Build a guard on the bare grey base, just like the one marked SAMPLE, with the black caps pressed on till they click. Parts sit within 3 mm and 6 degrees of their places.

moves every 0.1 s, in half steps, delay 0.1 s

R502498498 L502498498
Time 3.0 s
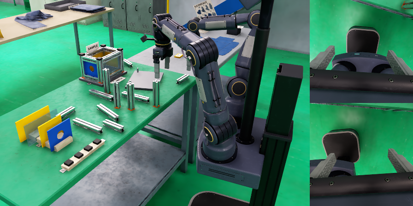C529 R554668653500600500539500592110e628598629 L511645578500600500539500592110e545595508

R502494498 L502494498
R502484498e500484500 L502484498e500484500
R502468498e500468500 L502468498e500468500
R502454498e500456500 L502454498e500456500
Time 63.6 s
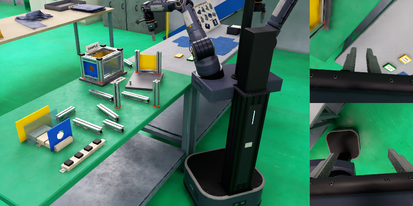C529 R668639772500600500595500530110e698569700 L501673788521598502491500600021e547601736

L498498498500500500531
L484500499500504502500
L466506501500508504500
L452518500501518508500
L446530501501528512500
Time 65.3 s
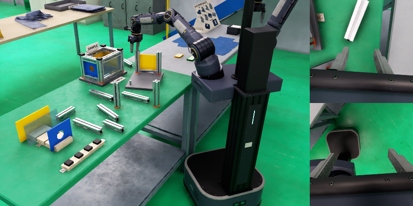C529 R668639771500600500595500530110e698569700 L462697792488599510566500575052e527623737

L454542506513532511500
L458546506511530509500
L470544505509522507500
L482540502506512503500
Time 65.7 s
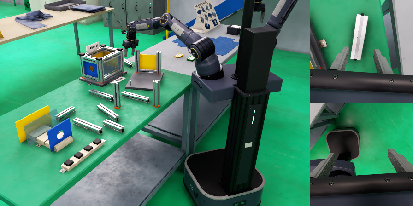C529 R668639771500600500595500530110e698569700 L454705793485597520580500560052e523628736

L492522501
hold
hold
hold
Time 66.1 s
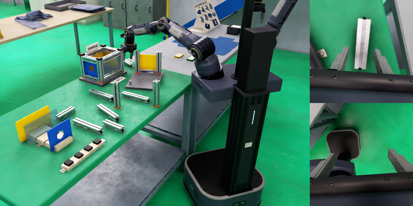C529 R668639771500600500595500530110e698569700 L451711794485596523583500556052e520633735

hold
L502510498
L504524500500502502500
L504536498
L502536498
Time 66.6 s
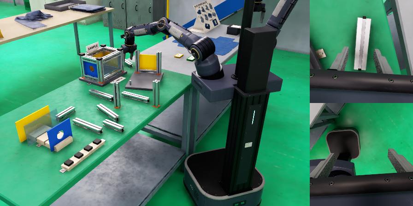C529 R668639771500600500595500530110e698569700 L451715794484596523583500555052e520635736

L502532498
L502524498
L502512498
hold
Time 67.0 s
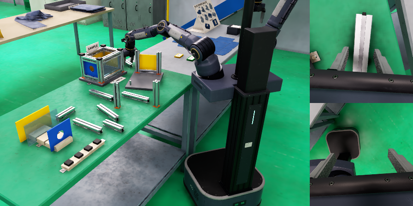C529 R668639771500600500595500530110e698569700 L451721794484596523583500555052e519638736

hold
L502498498500500500468
hold
hold
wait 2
